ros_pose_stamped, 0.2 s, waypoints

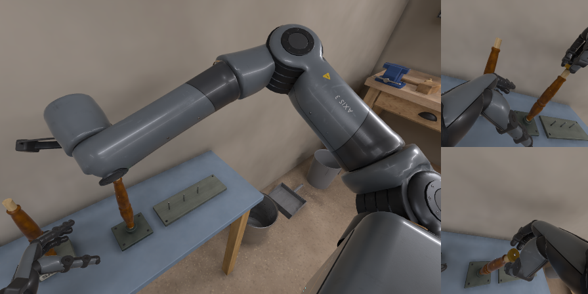R 583 26 285, 0 -1 -100, 82 -58 0, 38, tips 16 20 123, 26 73 124, 6 75 124, -13 42 61. L 533 151 161, 11 -86 -51, -99 -13 0, 96, tips 17 13 122, 29 -106 123, 6 -107 125, -18 -107 121. Base. Camera 156 132 676, 51 -59 -63, -70 -71 9
right_pose: {position: {x: 0.5834, y: 0.0258, z: 0.2850}, orientation: {x: 0.888, y: 0.460, z: -0.003, w: 0.002}}
right_gripper: {position: 0.0380}
right_thumb: {thumb_x: 0.0165, thumb_y: 0.0195, thumb_z: 0.1229}
right_index: {index_x: 0.0259, index_y: 0.0732, index_z: 0.1239}
right_middle: {middle_x: 0.0056, middle_y: 0.0748, middle_z: 0.1237}
right_ring: {ring_x: -0.0134, ring_y: 0.0420, ring_z: 0.0609}
left_pose: {position: {x: 0.5325, y: 0.1510, z: 0.1609}, orientation: {x: 0.652, y: -0.572, z: 0.373, w: 0.329}}
left_gripper: {position: 0.0960}
left_thumb: {thumb_x: 0.0169, thumb_y: 0.0127, thumb_z: 0.1220}
left_index: {index_x: 0.0291, index_y: -0.1060, index_z: 0.1235}
left_middle: {middle_x: 0.0056, middle_y: -0.1069, middle_z: 0.1246}
left_ring: {ring_x: -0.0180, ring_y: -0.1070, ring_z: 0.1210}
base: {forward: 0.0000, left: 0.0000, turn_left: 0.000}

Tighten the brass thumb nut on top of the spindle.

right_pose: {position: {x: 0.5829, y: 0.0257, z: 0.2858}, orientation: {x: 0.771, y: 0.637, z: 0.001, w: -0.001}}
right_gripper: {position: 0.0362}
right_thumb: {thumb_x: 0.0165, thumb_y: 0.0202, thumb_z: 0.1234}
right_index: {index_x: 0.0255, index_y: 0.0730, index_z: 0.1245}
right_middle: {middle_x: 0.0056, middle_y: 0.0738, middle_z: 0.1244}
right_ring: {ring_x: -0.0134, ring_y: 0.0410, ring_z: 0.0653}
left_pose: {position: {x: 0.5323, y: 0.1506, z: 0.1611}, orientation: {x: 0.653, y: -0.572, z: 0.373, w: 0.328}}
